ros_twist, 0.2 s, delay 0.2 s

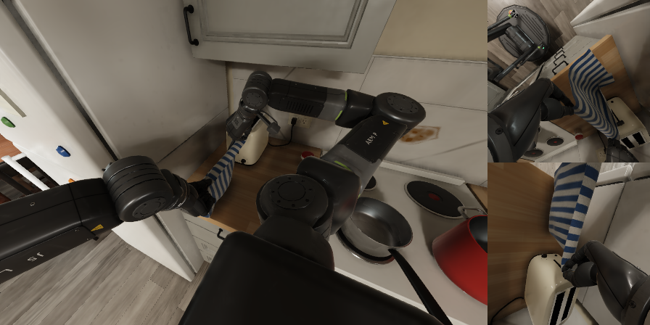R 236 -564 225, 5 -72 -70, 65 55 -52, 0, tips 13 42 124, 20 52 126, 7 45 63, -10 43 56, -22 42 51. L 238 -307 222, 2 -95 -31, 0 -31 95, 0, tips 11 -43 125, 16 -54 126, 6 -45 63, -10 -43 56, -22 -42 51. Camera 24 -81 563, 31 -68 -67, -91 -41 0

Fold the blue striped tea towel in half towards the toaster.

right_twist: {linear: {x: 0.000, y: 0.000, z: 0.000}, angular: {x: 0.00, y: 0.00, z: 0.00}}
right_gripper: {position: 0.000}
right_thumb: {thumb_x: 0.000, thumb_y: 0.000, thumb_z: 0.000}
right_index: {index_x: 0.000, index_y: 0.000, index_z: 0.000}
right_middle: {middle_x: 0.000, middle_y: 0.000, middle_z: 0.000}
right_ring: {ring_x: 0.000, ring_y: 0.000, ring_z: 0.000}
right_little: {little_x: 0.000, little_y: 0.000, little_z: 0.000}
left_twist: {linear: {x: 0.000, y: 0.000, z: 0.000}, angular: {x: 0.00, y: 0.00, z: 0.00}}
left_gripper: {position: 0.000}
left_thumb: {thumb_x: 0.000, thumb_y: 0.000, thumb_z: 0.000}
left_index: {index_x: 0.000, index_y: 0.000, index_z: 0.000}
left_middle: {middle_x: 0.000, middle_y: 0.000, middle_z: 0.000}
left_ring: {ring_x: 0.000, ring_y: 0.000, ring_z: 0.000}
left_little: {little_x: 0.000, little_y: 0.000, little_z: 0.000}
